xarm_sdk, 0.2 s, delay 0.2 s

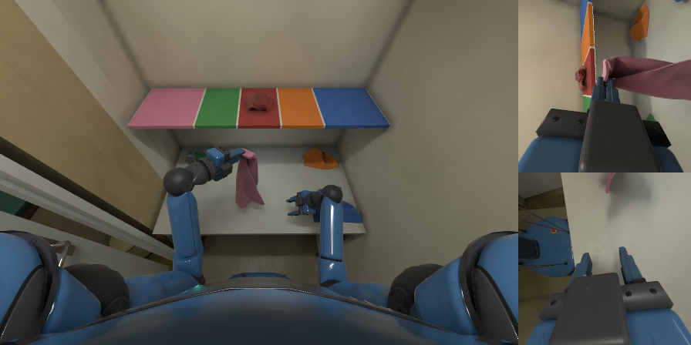R 441 -147 946, 15 54 -83, 98 3 19, 52. L 503 67 1253, 72 -62 -31, -24 20 -95, 6. Base. Head 0 54. Camera 103 0 1697, 58 0 -81, 0 -100 0
right.set_servo_cartesian([440.7, -146.6, 945.8, 167.0, -31.6, 98.5])
right.set_gripper_position(470)
left.set_servo_cartesian([502.7, 67.2, 1252.8, -108.1, -0.2, -130.4])
left.set_gripper_position(56)
base.move(0.0, 0.0, 0.0)
head.move(0.1, 54.3)

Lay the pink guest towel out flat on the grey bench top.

right.set_servo_cartesian([444.7, -123.0, 953.1, 171.8, -44.3, 95.0])
left.set_servo_cartesian([502.7, 67.1, 1252.9, -108.0, -0.2, -130.4])
left.set_gripper_position(65)
base.move(0.1, 0.0, 0.0)
